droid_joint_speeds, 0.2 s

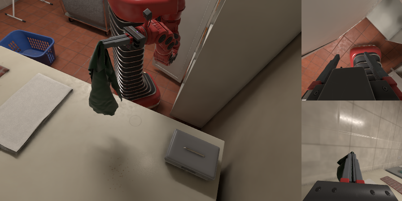R joints 97 30 21 19 -23 -21 -173, -390 -616 1409, -92 -33 20, -34 94 0, 2. L joints -6 4 -34 36 -88 -38 -50, 406 169 697, 0 0 -100, 0 -100 0, 80. Torso joints 566. Camera -452 -1032 1750, 29 45 -84, 92 -38 12

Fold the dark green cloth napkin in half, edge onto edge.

[0.03, 0.00, -0.02, 0.00, -0.01, 0.00, 0.00, 0.96, -0.01, 0.00, 0.00, 0.00, 0.00, 0.00, 0.00, 0.00, 0.000]
